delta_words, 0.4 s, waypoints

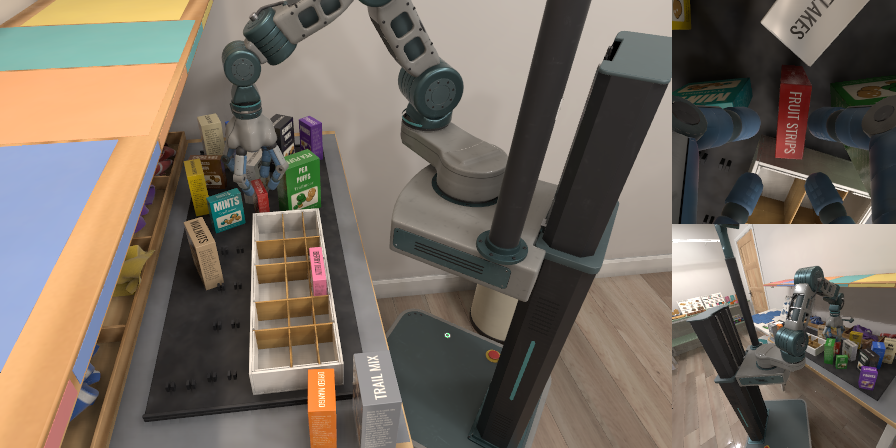R -182 578 897, 0 100 -1, 95 0 -32, 54, tips 0 -36 157, 36 0 157, 0 37 157, -37 0 157. Base. Camera 704, -1 62 79, 100 1 0

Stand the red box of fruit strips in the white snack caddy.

R right 1 down 4 away 13 tipaway 1 cw 4 open 1t500500500i500500500m500500500r500500500 B500500500
